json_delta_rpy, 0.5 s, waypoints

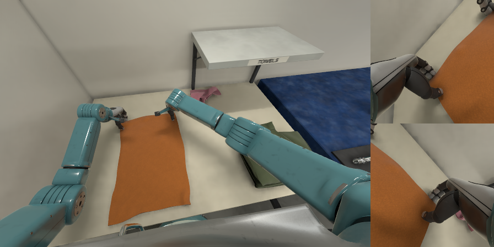R 629 -1 17, 0 0 -100, 99 14 0, 42, tips 15 18 124, 21 76 125, 4 75 125. L 606 250 17, 0 0 -100, -100 6 0, 42, tips 15 -18 124, 21 -75 126, 4 -75 126. Base. Head -8 52. Camera 140 -11 560, 61 -8 -79, -14 -99 0

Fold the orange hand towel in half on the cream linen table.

{"right": {"position": {"x": 0.0, "y": -0.3, "z": -2.0}, "grip": 0.25, "thumb": {"thumb_x": 1.4, "thumb_y": 13.9, "thumb_z": -1.9}, "index": {"index_x": 0.0, "index_y": -11.3, "index_z": -1.5}, "middle": {"middle_x": 0.0, "middle_y": -6.5, "middle_z": -0.4}}, "left": {"position": {"x": 0.0, "y": 0.1, "z": -2.1}, "grip": 0.08, "thumb": {"thumb_x": 0.9, "thumb_y": -21.5, "thumb_z": -3.7}, "index": {"index_x": -1.0, "index_y": 14.3, "index_z": -3.0}, "middle": {"middle_x": 0.0, "middle_y": 8.4, "middle_z": -2.1}}, "base": {"forward": -0.1, "left": -0.1, "turn_left": 0.0}}
